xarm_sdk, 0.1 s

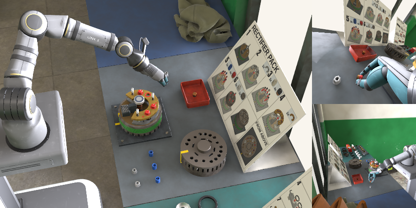R 561 147 22, 32 22 -92, 56 -83 0, 4, tips 13 27 104, 13 51 105, 5 37 57. Base. Camera 315 -1001 1279, 12 64 -76, 98 -21 -2
arm.set_servo_cartesian([560.6, 146.6, 21.7, -179.8, -22.9, 33.7])
arm.set_gripper_position(44)
arm.move_thumb(13.1, 26.8, 104.1)
arm.move_index(13.0, 50.6, 105.4)
arm.move_middle(5.2, 36.6, 57.4)
base.move(0.0, 0.0, 0.0)

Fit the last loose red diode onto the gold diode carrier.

arm.set_servo_cartesian([561.4, 145.6, 25.6, -180.2, -13.9, 39.3])
arm.set_gripper_position(0)
arm.move_thumb(13.2, 30.7, 103.1)
arm.move_index(13.9, 45.5, 103.7)
arm.move_middle(5.1, 36.5, 57.7)
